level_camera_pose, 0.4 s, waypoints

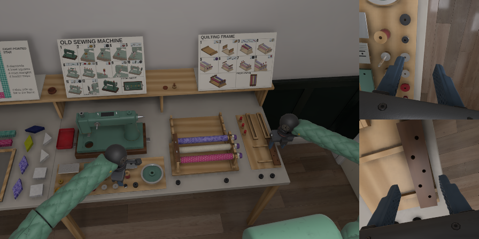R 576 1311 867, 0 100 -1, 100 0 7, 58. L -216 1225 614, 0 100 0, -6 0 -100, 44. Base. Camera 1391, 3 78 62, 100 -4 0
R644828467500600499600500507058 L446806403500600500494500400044 B500500500

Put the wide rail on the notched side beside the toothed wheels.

R645828467500600500600500507055
